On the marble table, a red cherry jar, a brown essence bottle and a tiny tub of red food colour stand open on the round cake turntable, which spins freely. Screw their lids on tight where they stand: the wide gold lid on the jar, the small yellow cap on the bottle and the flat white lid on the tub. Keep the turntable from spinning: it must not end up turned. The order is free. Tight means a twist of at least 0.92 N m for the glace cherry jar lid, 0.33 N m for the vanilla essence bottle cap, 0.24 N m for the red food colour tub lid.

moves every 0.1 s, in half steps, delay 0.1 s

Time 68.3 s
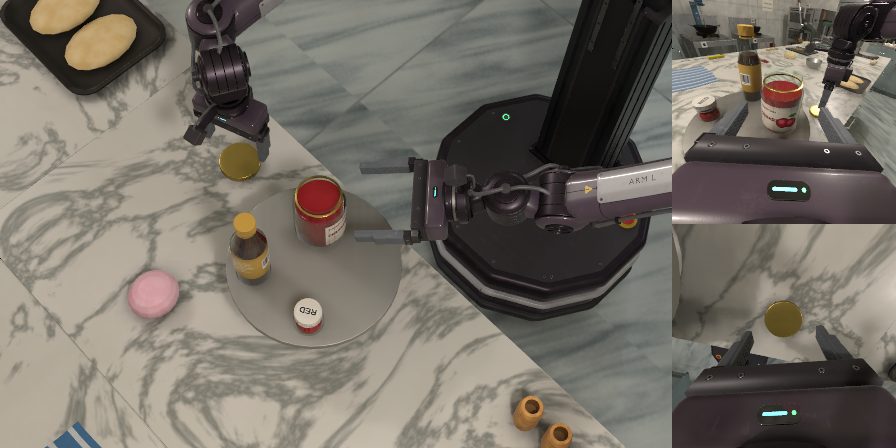C564 R455880471500600500411500547090e510812531 L504850428403521510510500600102e631789409

R505496503
hold
L502498502
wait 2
R504498501 L502500500
R506496499 L500500498
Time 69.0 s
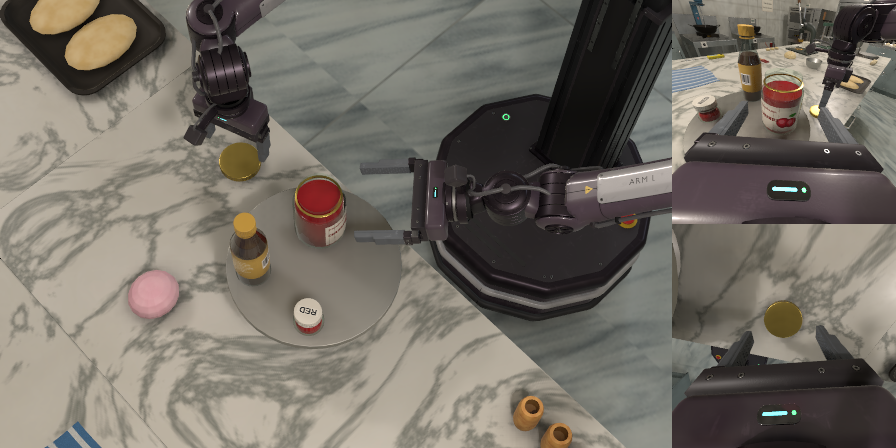C564 R455880471500600500411500547090e510812531 L504850428403521510510500600102e631789409

L500500500
hold
hold
R503516504 L490504502
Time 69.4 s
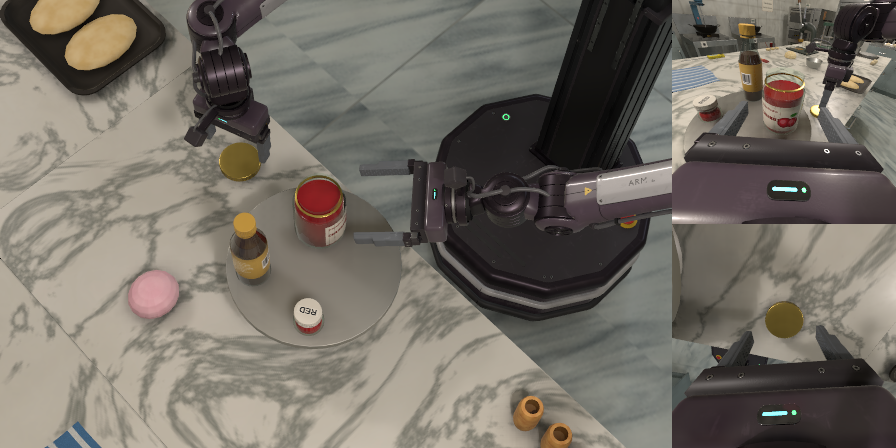C564 R456880471500600500412500547090e510812531 L504850428403521510510500600102e630789409

R503538504 L474510503
R503552506 L456518504
R501554506 L446522504
R501540504 L446520506
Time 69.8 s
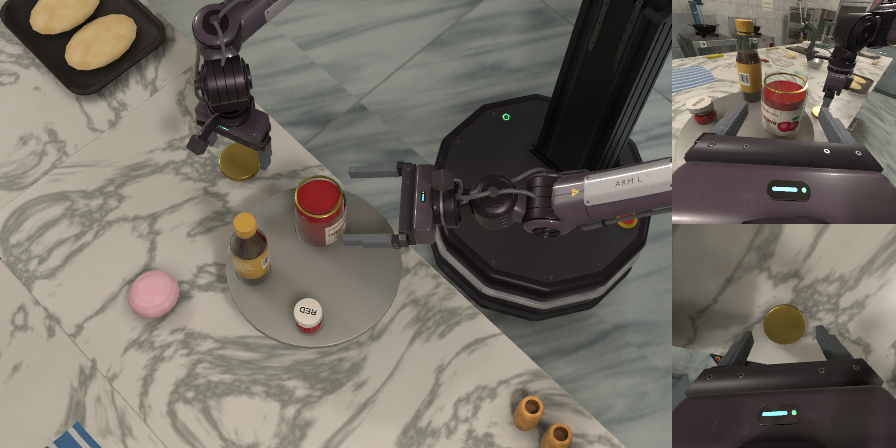C564 R456887471500600500411500547090e510813531 L498853428403521510510500599102e625792411

R503520504 L452514507
R505506503 L469508506
L484504503
hold
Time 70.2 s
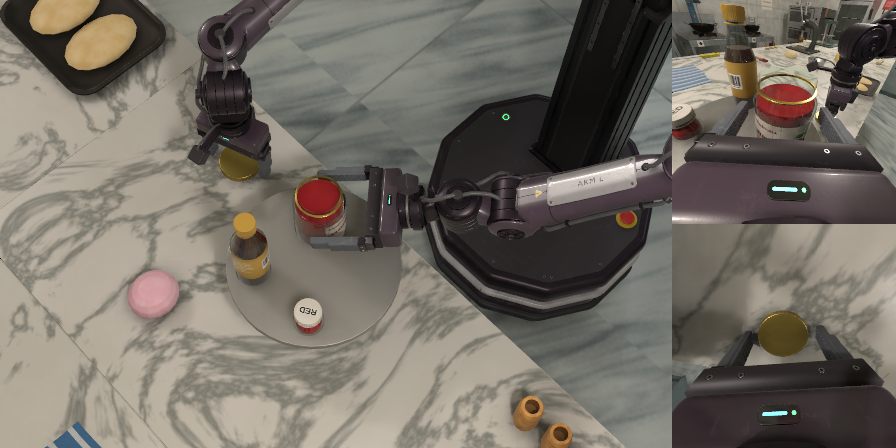C564 R455894471500600500411500547090e510813531 L487857429403521510510500599102e616796415

hold
R505496503500500500460 L502498502500500500460
R505496503500500500460 L502498502500500500460
R505496503500500500460 L502498502500500500460
hold
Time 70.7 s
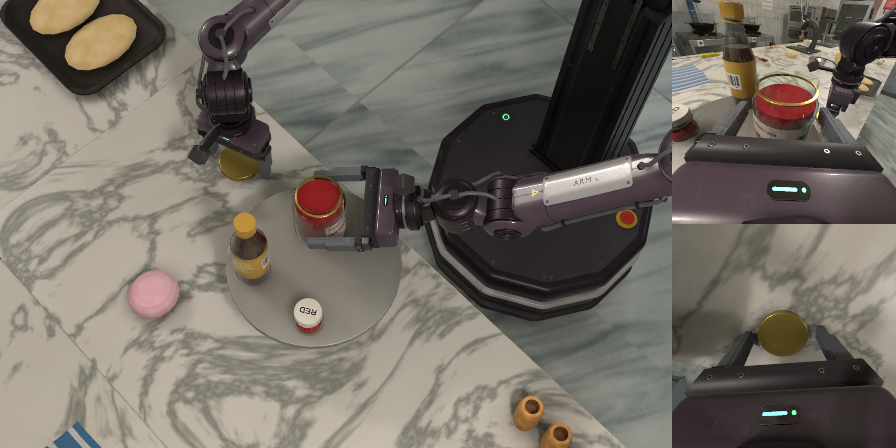C564 R455894471500600500411500547090e510813531 L487857429403521510510500599102e615797415

R505496503500500500460
R504496501500500500460 L502498500500500500460
R504496501498500500490 L502498500500500500490
R507498503498500500490 L502498502500500500490
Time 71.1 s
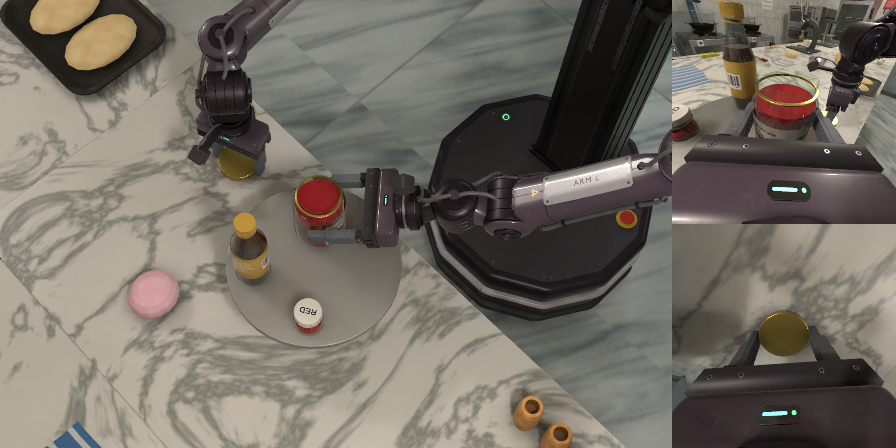C564 R455893471500600501412500547069e510813531 L487857429403521510510500599078e615797415

R505498505500500500490e504502497 L502498502500500500490
Re503500495
hold
hold
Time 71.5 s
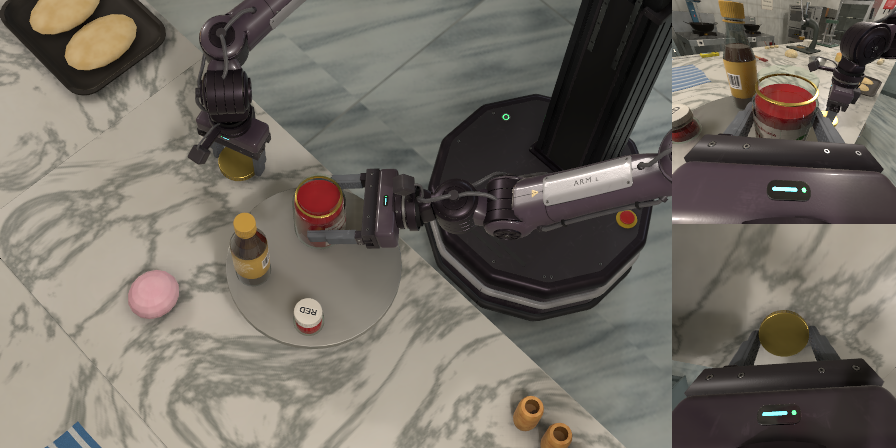C564 R455894471500600500411500547069e511814531 L486857429403521510510500599077e615797415

hold
hold
R505478503
R506456501
R510436500
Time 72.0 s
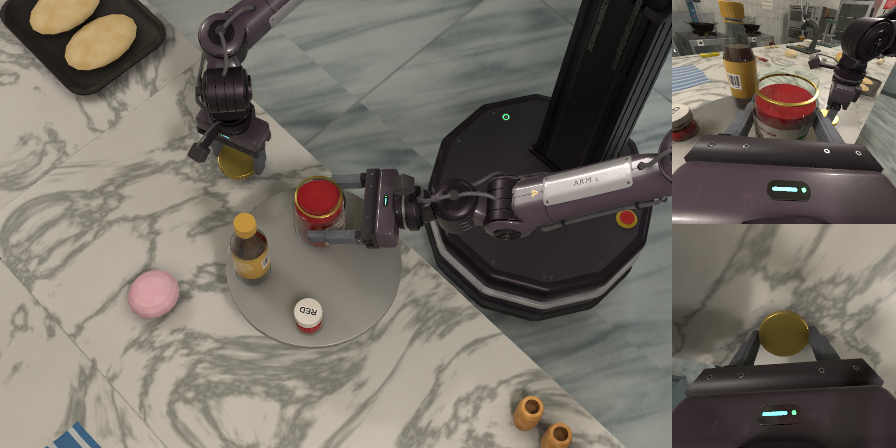C564 R455892471500600500411500547069e511815532 L486857429403521510510500599077e615797415

R513424495
R523416483500502500500
R533412471502504500500e511478461
R538412466502504500500e528488452
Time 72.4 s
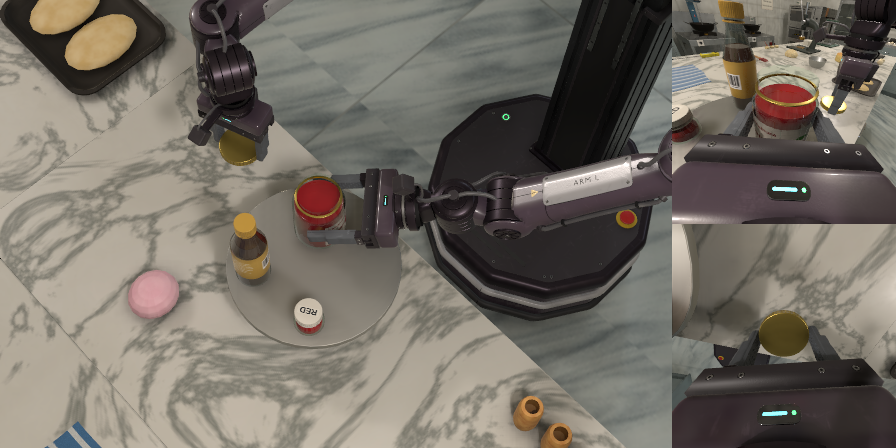C564 R458874468499600499412500548069e511813530 L486857429403521510510500600077e615797415

R542414466502504498500e543498447
R542414466500504498500e549498448
R544416465500504500500e548500454
R546424463502506502500e545512471
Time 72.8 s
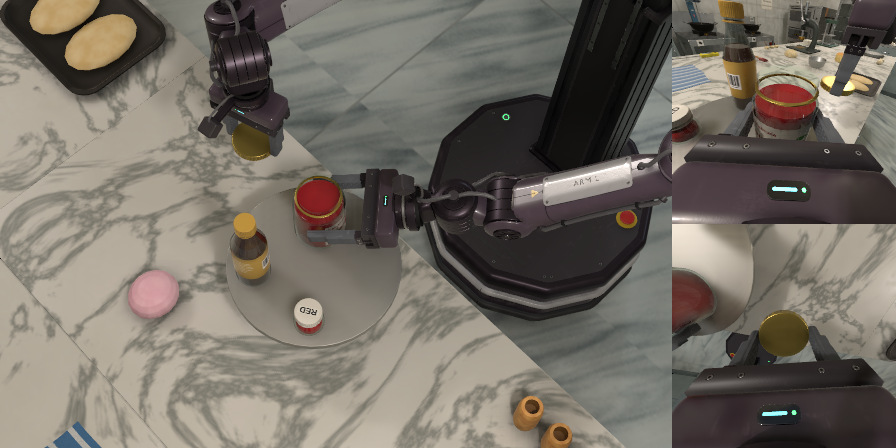C564 R466856460500600499414500551069e521813518 L486857429403521510510500599077e615797415

R549432458502506500500e534518487
R550438454500506500500e519510494
R548446454498506500500e507500495
R552458452500506500500e504486487
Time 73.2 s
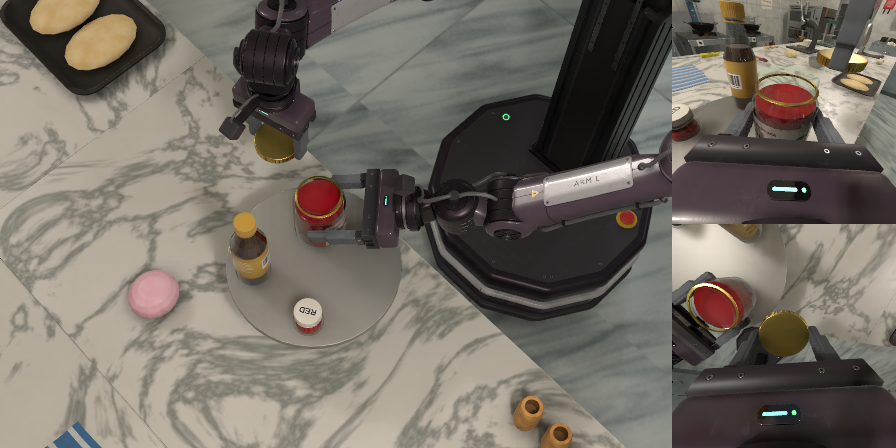C564 R476841449500600500416500555069e530816513 L487857429403521510510500599077e615797415

R557470445500508500500e507472474
R559482444500508500500
R552492452498508500500
R538498464498506500500
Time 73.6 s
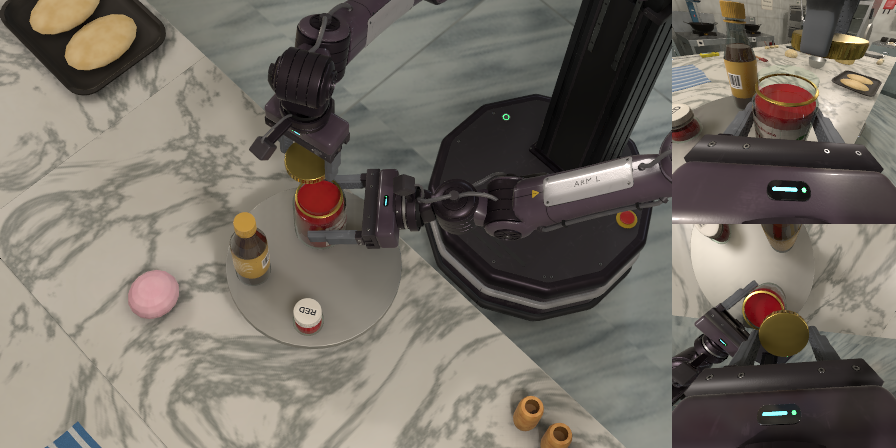C564 R486836438500600501419499558069e533813509 L487857429403521510510500599077e615797415

R526500477
R515500491
hold
R501498504
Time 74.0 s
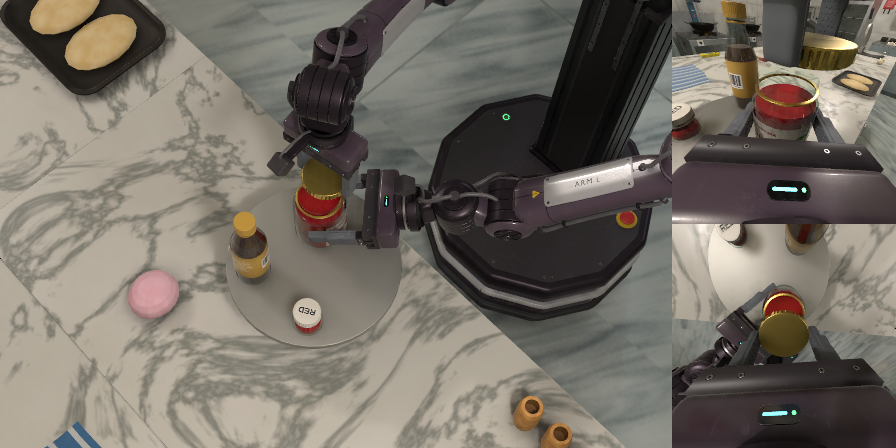C564 R492836432500600500420500561069e535811507 L487857429403521510510500599077e615797415

hold
R501498504500502500500
hold
R500498502
R496504499
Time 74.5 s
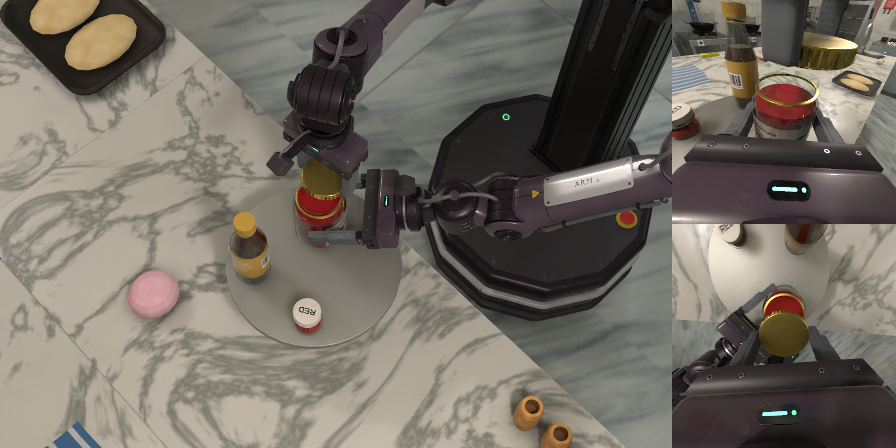C564 R492836432500600500421500561069e535811507 L487857429403521510510500599077e615797415

R491510496
R488514492
R490514492
R495512497
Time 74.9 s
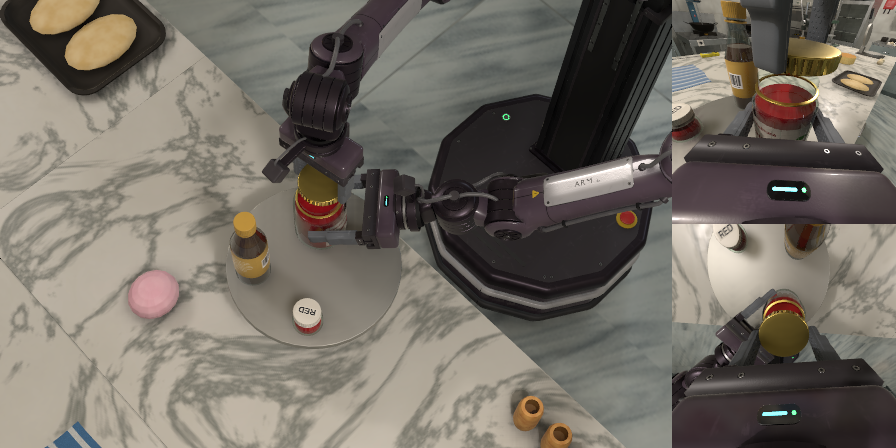C564 R491838430500600501421500561069e533808506 L487857429403521510510500599077e615797415

R501510504
R501504506
hold
hold
